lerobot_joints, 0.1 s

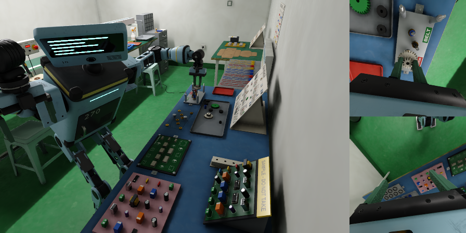R joints 29 123 32 104 130 -105 30, 378 -395 345, 0 0 -100, 0 100 0, 110. L joints 103 107 -70 94 -84 92 -88, 309 670 97, 0 0 -100, -97 -23 0, 26. Torso joints 328. Base. Camera 1027 -575 682, -51 69 -51, 81 59 -2
{"right_j1.pos": 29.1, "right_j2.pos": 123.5, "right_j3.pos": 32.2, "right_j4.pos": 103.6, "right_j5.pos": 130.4, "right_j6.pos": -104.7, "right_j7.pos": 29.9, "right_grip.pos": 100, "left_j1.pos": 103.4, "left_j2.pos": 106.9, "left_j3.pos": -69.7, "left_j4.pos": 94.0, "left_j5.pos": -84.3, "left_j6.pos": 91.7, "left_j7.pos": -88.4, "left_grip.pos": 24, "t1.pos": 328.4, "forward.pos": 0.0, "left.pos": 0.0, "turn_left.pos": 0.0}

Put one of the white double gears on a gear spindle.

{"right_j1.pos": 29.1, "right_j2.pos": 123.5, "right_j3.pos": 32.2, "right_j4.pos": 103.6, "right_j5.pos": 130.4, "right_j6.pos": -104.7, "right_j7.pos": 29.9, "right_grip.pos": 100, "left_j1.pos": 103.0, "left_j2.pos": 106.9, "left_j3.pos": -70.5, "left_j4.pos": 94.2, "left_j5.pos": -84.3, "left_j6.pos": 90.6, "left_j7.pos": -88.4, "left_grip.pos": 0, "t1.pos": 328.4, "forward.pos": 0.0, "left.pos": 0.0, "turn_left.pos": 0.0}
